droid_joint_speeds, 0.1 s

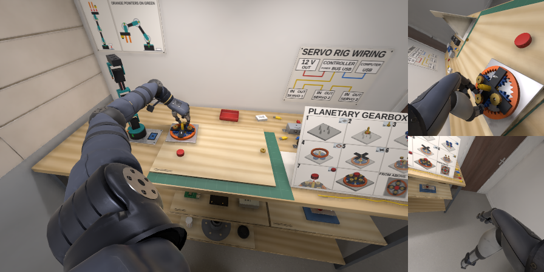R joints 38 123 -29 123 108 -51 18, 388 -434 268, 0 0 -100, 100 0 0, 96, tips 15 -12 123, 21 106 124, 4 106 125, -13 107 122, -28 104 102. L joints 30 78 -26 48 119 -76 -104, 450 682 55, 23 15 -96, -56 83 0, 15, tips 16 -26 124, 15 -68 126, 6 -44 69, -10 -40 61, -22 -40 55. Torso joints 584. Base. Head 52 40. Camera 103 67 546, 47 60 -64, 79 -62 0

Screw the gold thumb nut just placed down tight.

[0.03, 0.01, -0.03, 0.00, 0.01, 0.01, -0.02, 0.00, 0.000, 0.000, 0.000, 0.000, 0.000, 0.000, 0.000, 0.000, 0.000, 0.000, 0.000, 0.000, 0.000, 0.000, 0.000, -1.48, 0.85, 0.04, 1.05, 1.16, 1.62, 0.97, 0.84, 0.000, 0.000, 0.000, 0.000, 0.000, 0.000, 0.000, 0.003, 0.015, 0.001, -0.006, 0.017, 0.000, 0.000, 0.000, 0.000, 0.000, 0.000, 0.00, 0.00, 0.00]
